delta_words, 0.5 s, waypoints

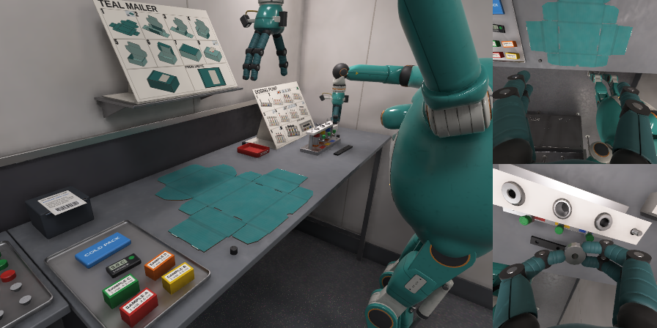R 421 345 1346, 2 100 1, 32 -2 95, 19, tips 0 -20 129, 12 17 130, -12 16 130. L 55 64 760, -1 100 0, 62 1 78, 126, tips 0 75 145, 12 -74 147, -12 -74 147. Base. Camera 461, 0 38 92, 100 0 0

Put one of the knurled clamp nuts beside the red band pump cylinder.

R left 97 up 24 near 63 ccw 38 close 15t500515491i500485493m500487493 L right 0 tipaway 0 B500500500
